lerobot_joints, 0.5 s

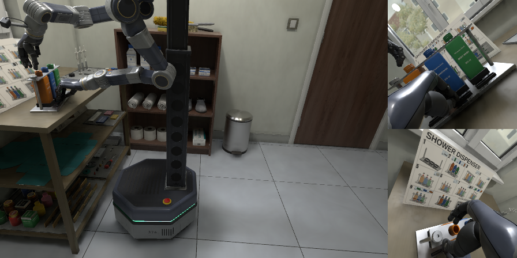R joints -27 80 -78 54 40 -107 107, 486 157 962, 0 0 -100, 83 -56 0, 39, tips 15 20 124, 24 73 125, 6 74 125, -10 40 65, -21 39 59. L joints 29 -28 -44 98 -87 -15 71, 438 52 790, 58 -2 -82, -82 2 -58, 0, tips 12 -48 122, 21 -49 125, 4 -52 127, -12 -47 121, -28 -49 110. Torso joints 578. Base. Camera -144 1173 1199, -5 -89 -45, -100 3 5
{"right_j1.pos": -27.4, "right_j2.pos": 80.4, "right_j3.pos": -78.0, "right_j4.pos": 54.4, "right_j5.pos": 40.1, "right_j6.pos": -107.4, "right_j7.pos": 107.4, "right_grip.pos": 41, "right_thumb_x.pos": 14.6, "right_thumb_y.pos": 19.8, "right_thumb_z.pos": 124.4, "right_index_x.pos": 24.3, "right_index_y.pos": 73.2, "right_index_z.pos": 124.9, "right_middle_x.pos": 6.1, "right_middle_y.pos": 74.2, "right_middle_z.pos": 125.0, "right_ring_x.pos": -9.8, "right_ring_y.pos": 40.2, "right_ring_z.pos": 65.2, "right_little_x.pos": -21.4, "right_little_y.pos": 39.1, "right_little_z.pos": 59.5, "left_j1.pos": 29.2, "left_j2.pos": -28.2, "left_j3.pos": -44.1, "left_j4.pos": 97.8, "left_j5.pos": -86.6, "left_j6.pos": -14.5, "left_j7.pos": 71.0, "left_grip.pos": 0, "left_thumb_x.pos": 12.3, "left_thumb_y.pos": -48.4, "left_thumb_z.pos": 121.5, "left_index_x.pos": 21.4, "left_index_y.pos": -49.3, "left_index_z.pos": 125.4, "left_middle_x.pos": 3.7, "left_middle_y.pos": -52.1, "left_middle_z.pos": 126.6, "left_ring_x.pos": -12.3, "left_ring_y.pos": -46.7, "left_ring_z.pos": 120.7, "left_little_x.pos": -28.0, "left_little_y.pos": -49.3, "left_little_z.pos": 109.5, "t1.pos": 577.7, "forward.pos": 0.0, "left.pos": 0.0, "turn_left.pos": 0.0}

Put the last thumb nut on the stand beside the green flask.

{"right_j1.pos": 1.1, "right_j2.pos": 79.1, "right_j3.pos": -82.2, "right_j4.pos": 83.2, "right_j5.pos": 40.9, "right_j6.pos": -99.8, "right_j7.pos": 92.8, "right_grip.pos": 41, "right_thumb_x.pos": 14.5, "right_thumb_y.pos": 19.4, "right_thumb_z.pos": 124.0, "right_index_x.pos": 24.2, "right_index_y.pos": 73.1, "right_index_z.pos": 125.0, "right_middle_x.pos": 6.1, "right_middle_y.pos": 74.3, "right_middle_z.pos": 125.0, "right_ring_x.pos": -9.8, "right_ring_y.pos": 40.2, "right_ring_z.pos": 66.3, "right_little_x.pos": -21.1, "right_little_y.pos": 39.2, "right_little_z.pos": 59.7, "left_j1.pos": 29.3, "left_j2.pos": -28.3, "left_j3.pos": -44.1, "left_j4.pos": 97.6, "left_j5.pos": -86.4, "left_j6.pos": -14.5, "left_j7.pos": 70.7, "left_grip.pos": 0, "left_thumb_x.pos": 15.5, "left_thumb_y.pos": -47.1, "left_thumb_z.pos": 122.3, "left_index_x.pos": 20.9, "left_index_y.pos": -43.4, "left_index_z.pos": 123.7, "left_middle_x.pos": 4.0, "left_middle_y.pos": -46.9, "left_middle_z.pos": 124.2, "left_ring_x.pos": -12.3, "left_ring_y.pos": -46.8, "left_ring_z.pos": 120.7, "left_little_x.pos": -28.0, "left_little_y.pos": -49.2, "left_little_z.pos": 109.5, "t1.pos": 577.2, "forward.pos": -0.1, "left.pos": 0.0, "turn_left.pos": 0.0}
